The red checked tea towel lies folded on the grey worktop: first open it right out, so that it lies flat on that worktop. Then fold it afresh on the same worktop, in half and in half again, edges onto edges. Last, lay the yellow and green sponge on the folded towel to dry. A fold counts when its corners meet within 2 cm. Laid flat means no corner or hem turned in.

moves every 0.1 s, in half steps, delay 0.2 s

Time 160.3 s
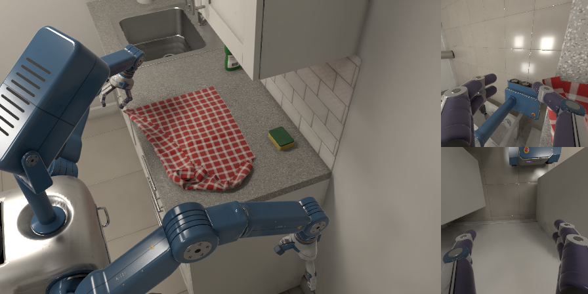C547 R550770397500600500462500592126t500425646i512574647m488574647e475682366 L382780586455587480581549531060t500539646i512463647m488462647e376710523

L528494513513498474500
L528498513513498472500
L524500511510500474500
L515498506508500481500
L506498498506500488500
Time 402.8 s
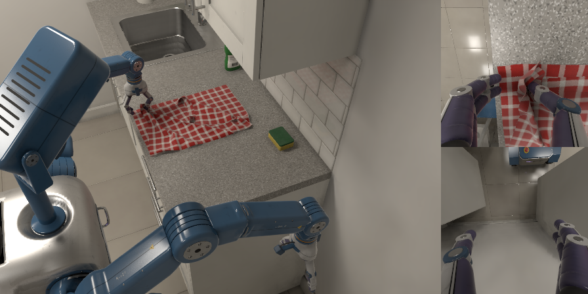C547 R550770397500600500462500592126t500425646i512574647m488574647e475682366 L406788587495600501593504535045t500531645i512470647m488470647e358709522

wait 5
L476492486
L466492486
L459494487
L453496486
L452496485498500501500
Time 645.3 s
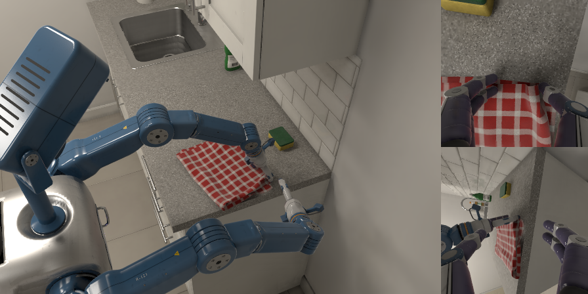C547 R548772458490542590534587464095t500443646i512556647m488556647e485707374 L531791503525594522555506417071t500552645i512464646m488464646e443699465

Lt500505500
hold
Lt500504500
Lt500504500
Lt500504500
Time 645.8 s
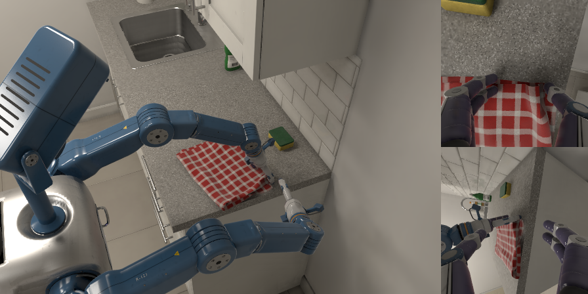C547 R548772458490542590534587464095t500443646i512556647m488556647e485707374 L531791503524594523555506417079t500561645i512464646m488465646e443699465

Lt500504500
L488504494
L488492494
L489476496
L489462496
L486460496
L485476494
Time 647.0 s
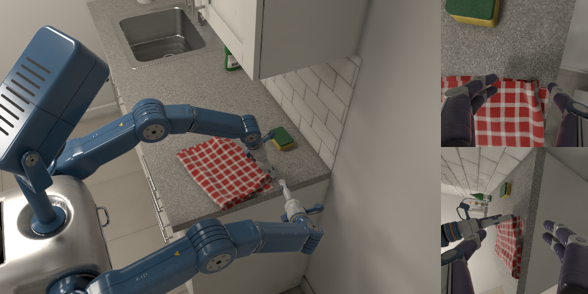C547 R548772458490542590534587464095t500443646i512556647m488556647e485707374 L531782503525594522554505416085t500565645i512464646m488463647e441694464

hold
hold
hold
hold
L488500494
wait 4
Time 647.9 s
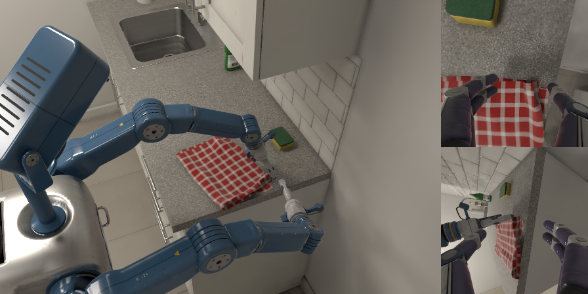C547 R548772458490542590534587464095t500443646i512556647m488556647e485707374 L531782503525594522554505416085t500565645i512464646m488463647e441694464

L489504496t500496502i500488500m500508500
Lt500500501m500505501
Li500488500m500505502
Lt500503500i500489499m500505501
Lt500503500i500491500m500506501
Lt500503500i500493500m500508500
Lt500504500i500495501m500508500
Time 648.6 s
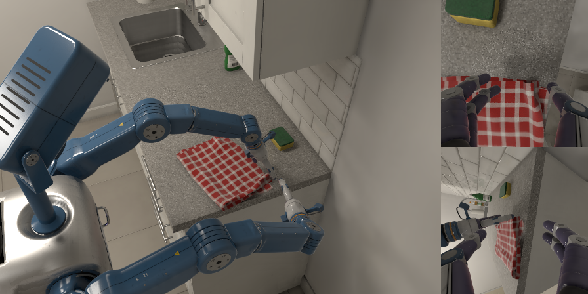C547 R548772458490542590534587464095t500443646i512556647m488556647e485707374 L531782503525594522554505416089t500566646i512449646m488470649e441694464

Lt500504499i500495500m500508499
Lt500505499i500495500m500508499
Lt500505499i500495500m500508499
Lt500504499i500496500m500508499
Lt500504499i500496500m500508499
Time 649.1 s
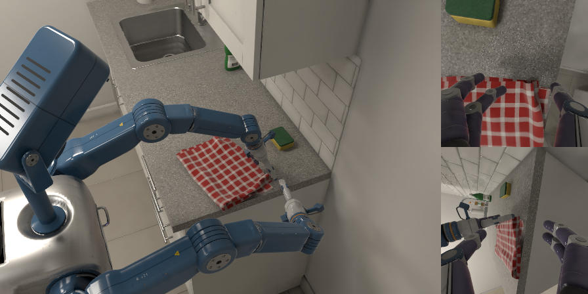C547 R548772458490542590534587464095t500443646i512556647m488556647e485707374 L531782503525594522554505416094t500572646i512441647m488481648e441694464

Lt500505498i500496500
L488504494498502501500i500496500
L488504494498504501500t500505499i500496500
L489502496498506501500t500504499
L491502495498506501500t500505498
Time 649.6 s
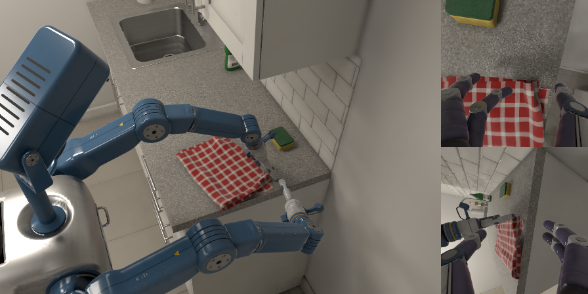C547 R548772458490542590534587464095t500443646i512556647m488556647e485707374 L531782503525594521554504416099t500579644i512435647m488490647e441694465

L491504495498508501500t500508495
L491504495498510501500
L491504495497512500500
L491502495497512500500
L489502493496514501500
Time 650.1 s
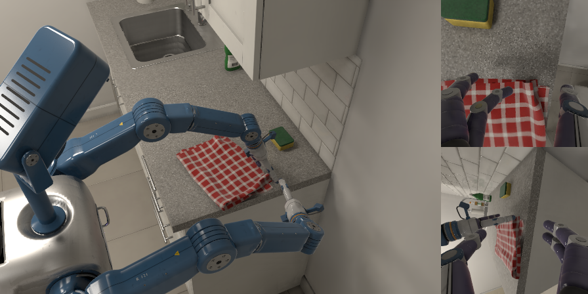C547 R548772458490542590534587464095t500443646i512556647m488556647e485707374 L532782503527595518548504412110t500588639i512433647m488490647e441694466

L491502495497516500500
L491504492497516500500
L492504493497516500500
L492504493494518499500
L491506495496522498500
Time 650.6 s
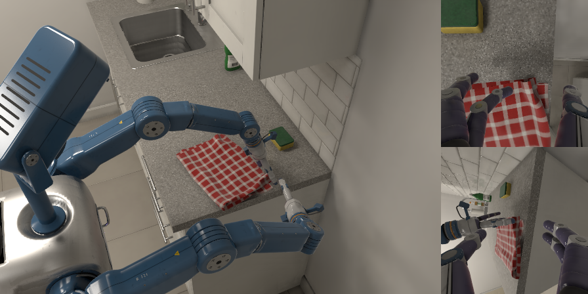C547 R548772458490542590534587464095t500443646i512556647m488556647e485707374 L532782502530595513536501407111t500589638i512433647m488490647e440694467

L489504493496522498500
L491504492496522498500
L494504492495524497500
L491506492496526495500
L491506492496526495500
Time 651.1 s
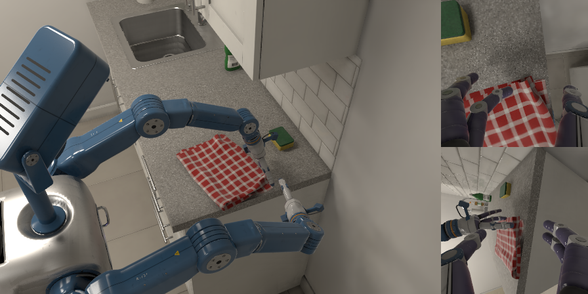C547 R548772458490542590534587464095t500443646i512556647m488556647e485707374 L534782501534594504518498402111t500589638i512433647m488490647e440695471

L491506492495528494500
L491506492497528493500
L491508492497530493500
L492508491497530493500
L491508492497532490500
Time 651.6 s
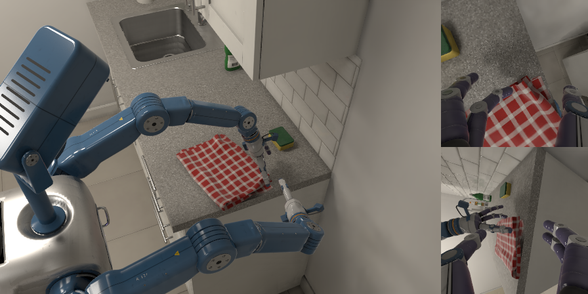C547 R548772458490542590534587464095t500443646i512556647m488556647e485707374 L535782501539592493493495400111t500589638i512433647m488490647e439696474

L490508490497532490500
L488510489497534487500
L490510488497534487500
L490512488497534487500
L489512486497534484500
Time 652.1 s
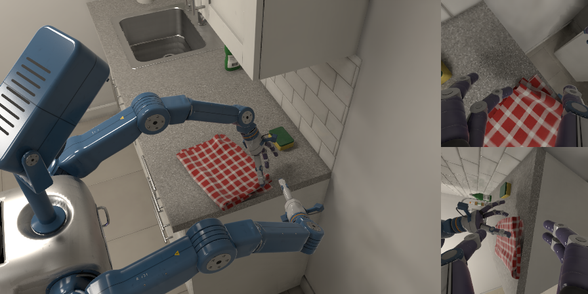C547 R548772458490542590534587464095t500443646i512556647m488556647e485707374 L537783500545587480465497406111t500589638i512433647m488490647e438700478

L486516486497534484500
L484514487499528486500
L483514485497522490500
L480514485496512495500
hold
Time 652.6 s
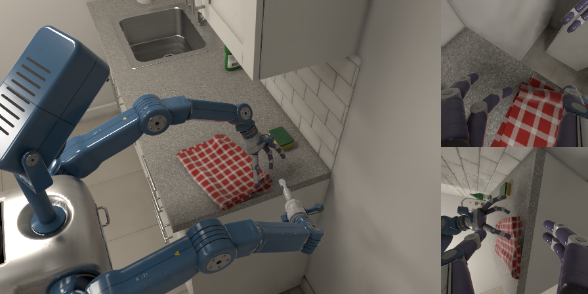C547 R548772458490542590534587464095t500443646i512556647m488556647e485707374 L539783499550580467441504420111t500589638i512433647m488490647e438705482

hold
hold
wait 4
L474524487498500504500
L473532486
L473538486
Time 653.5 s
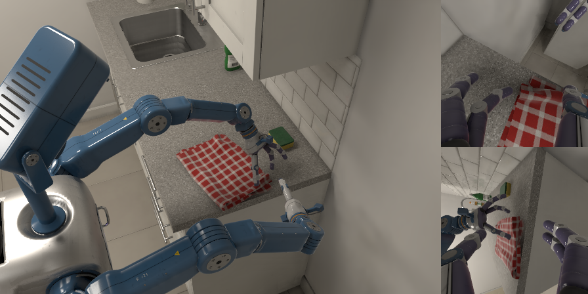C547 R548772458490542590534587464095t500443646i512556647m488556647e485707374 L539783499551578465438506422111t500589638i512433647m488490647e438705482

L477538488
L477534488
L477524488
L475516484
L475508482498500501500
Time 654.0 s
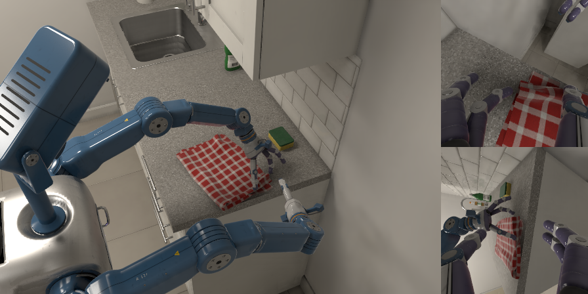C547 R548772458490542590534587464095t500443646i512556647m488556647e485707374 L538789498551579465438505422111t500589638i512433647m488490647e439707483

L475504482
L476504483
L477504485498500501500
L482502487500500500500
hold
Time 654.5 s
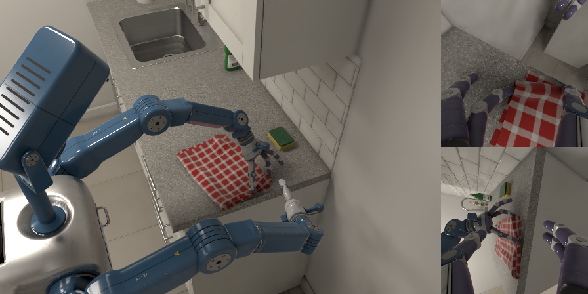C547 R548772458490542590534587464095t500443646i512556647m488556647e485707374 L536789496551578465438506422111t500589638i512433647m488490647e438704482

hold
hold
L487502493495502504500
L484504490492502506500
L481506489491502508500
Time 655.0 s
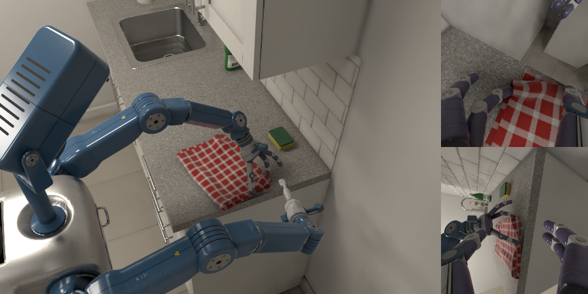C547 R548772458490542590534587464095t500443646i512556647m488556647e485707374 L535789496551579465438506422111t500589638i512433647m488490647e438703482

L479508486492504509500
L479506486
L479508484494502505500
L479508484
L479508486495500504500
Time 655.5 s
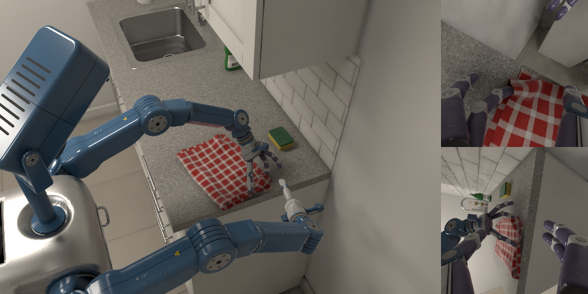C547 R548772458490542590534587464095t500443646i512556647m488556647e485707374 L534789494547579460436499423111t500589638i512433647m488490647e438705482

hold
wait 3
L485506491
hold
L487506487
L487506484
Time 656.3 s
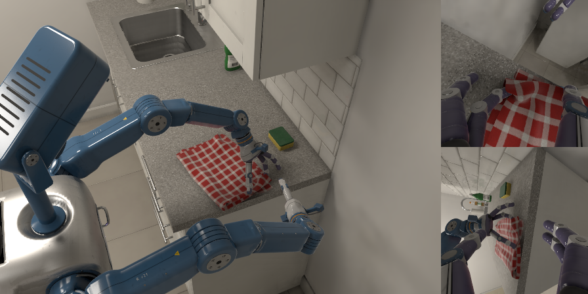C547 R548772458490542590534587464095t500443646i512556647m488556647e485707374 L534789493546579459436497423111t500589638i512433647m488490647e438705483

L488506482
L488506482
L488506482
L487506484
L487506484
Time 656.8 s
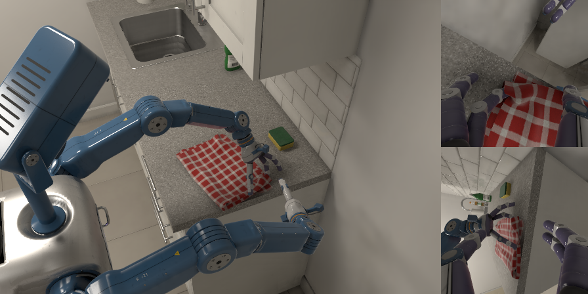C547 R548772458490542590534587464095t500443646i512556647m488556647e485707374 L535789492546579459436497423111t500589638i512433647m488490647e439705481

L487506487
L487506487
L486506489
hold
hold
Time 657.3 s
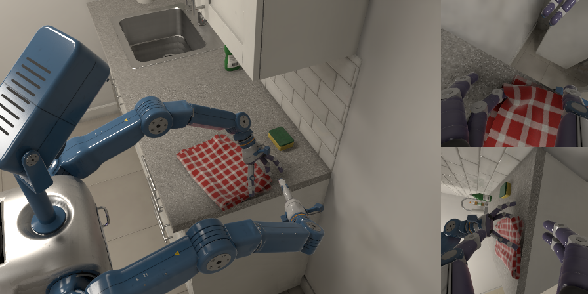C547 R548772458490542590534587464095t500443646i512556647m488556647e485707374 L536789490546579459436497423111t500589638i512433647m488490647e439705480

hold
hold
hold
L484506493
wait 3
L484506487
L486506486
L486508483
L485508484
L485508484
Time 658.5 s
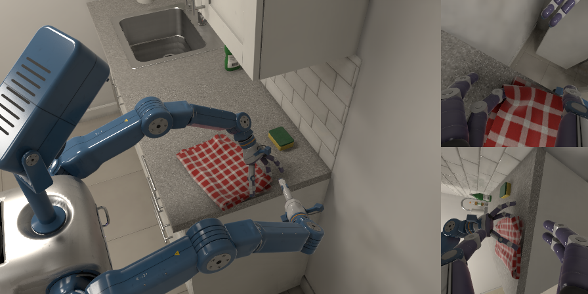C547 R548772458490542590534587464095t500443646i512556647m488556647e485707374 L536789490546579459436497423111t500589638i512433647m488490647e440705480

L487506484
L487508484
L487506484
hold
L486506489
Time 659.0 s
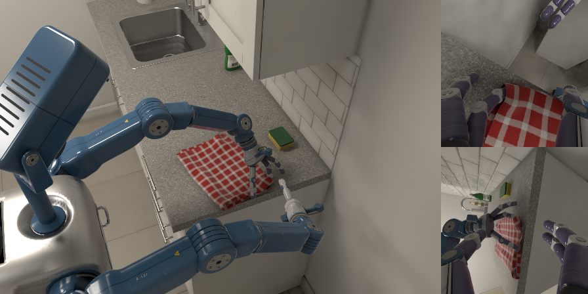C547 R548772458490542590534587464095t500443646i512556647m488556647e485707374 L537789488546579459436497423111t500589638i512433647m488490647e440705479

L484508490
hold
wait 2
L483506488
L483506485
L485506484
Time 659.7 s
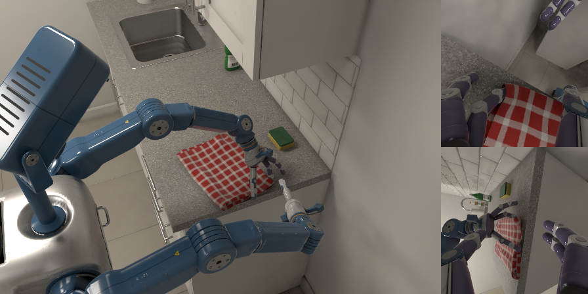C547 R548772458490542590534587464095t500443646i512556647m488556647e485707374 L537789487546579459436497423111t500589638i512433647m488490647e440705479

L485506484
L484506487
L483506488
hold
hold
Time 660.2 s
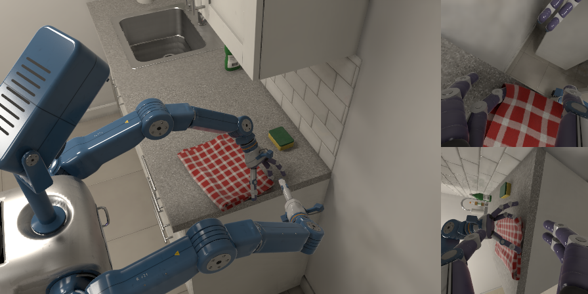C547 R548772458490542590534587464095t500443646i512556647m488556647e485707374 L537789486546579459436497423111t500589638i512433647m488490647e440705478

hold
L485506494
L485506497
L486508498
L489510499
L490510498501500502500
L493510498504498499500
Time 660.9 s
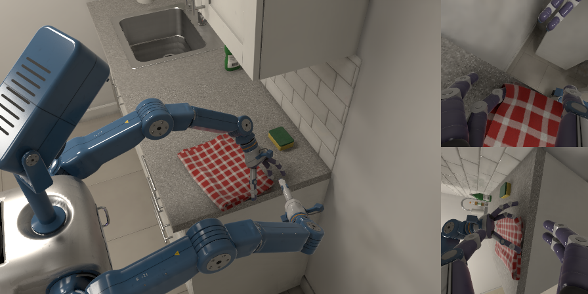C547 R548772458490542590534587464095t500443646i512556647m488556647e485707374 L537790487546579459436497423111t500589638i512433647m488490647e441706478

L497508497505496496500
L497508497505496496500
L496506498505498496500
L497504500506498498500
L494496499505498496500
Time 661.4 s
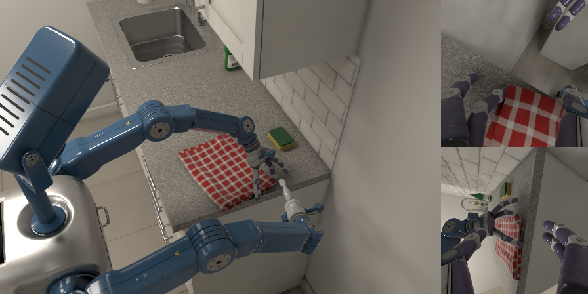C547 R548772458490542590534587464095t500443646i512556647m488556647e485707374 L541790488549579463438503422111t500589638i512433647m488491647e441707478

L489492496503498497500
L485494494
L482502491
hold
hold
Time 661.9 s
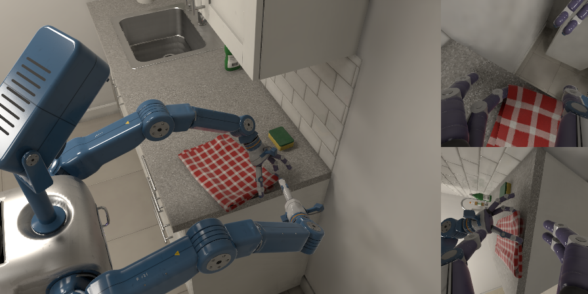C547 R548772458490542590534587464095t500443646i512556647m488556647e485707374 L543787490553578467439508421111t500589638i512433647m488491647e441705477

hold
hold
hold
L481510489
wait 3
L478508489
hold
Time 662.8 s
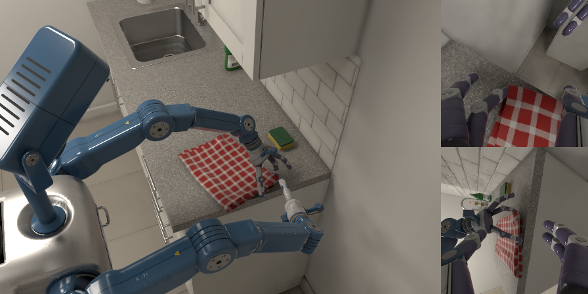C547 R548772458490542590534587464095t500443646i512556647m488556647e485707374 L543787490553578467439508421111t500589638i512433647m488491647e441705477

L477506488498500501500
L474508487
L476506489500500500500
L478504489
L478502489
